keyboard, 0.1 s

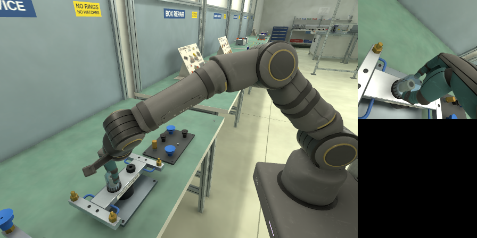R -182 373 372, 0 100 0, -66 0 75, 23, tips 14 14 105, 12 61 105, 6 38 58. Base. Camera 1301, 0 48 88, 100 0 0

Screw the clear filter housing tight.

> z4 thumb -6 0 0 index 5 0 0
